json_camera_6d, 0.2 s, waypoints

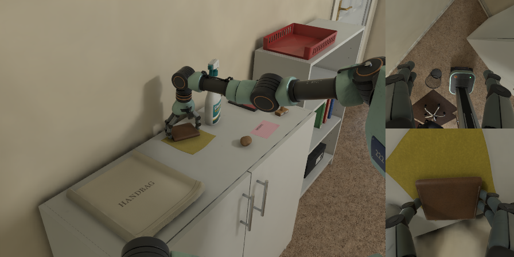R -38 7 1437, -3 80 60, -90 23 -36, 107, tips 0 -63 145, 12 61 146, -12 61 146. L -62 393 609, 1 85 52, -10 -52 85, 126, tips 0 75 145, 12 -74 147, -12 -74 147. Camera 778, 0 -85 -52
{"right": {"position": [-0.038, 0.007, 1.437], "rotation": [0.427, 0.554, -0.714, -0.904, 0.233, -0.359], "gripper": 0.107, "thumb": [0.000, -0.063, 0.145], "index": [0.012, 0.061, 0.146], "middle": [-0.012, 0.061, 0.146]}, "left": {"position": [-0.062, 0.393, 0.609], "rotation": [-0.995, 0.057, -0.081, -0.099, -0.517, 0.850], "gripper": 0.126, "thumb": [0.000, 0.075, 0.145], "index": [0.012, -0.074, 0.147], "middle": [-0.012, -0.074, 0.147]}}

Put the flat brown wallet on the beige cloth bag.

{"right": {"position": [-0.038, 0.007, 1.437], "rotation": [0.427, 0.554, -0.714, -0.904, 0.233, -0.359], "gripper": 0.095, "thumb": [0.000, -0.055, 0.148], "index": [0.012, 0.053, 0.148], "middle": [-0.012, 0.053, 0.148]}, "left": {"position": [-0.062, 0.393, 0.609], "rotation": [-0.995, 0.056, -0.082, -0.099, -0.518, 0.850], "gripper": 0.126, "thumb": [0.000, 0.075, 0.145], "index": [0.012, -0.074, 0.147], "middle": [-0.012, -0.074, 0.147]}}
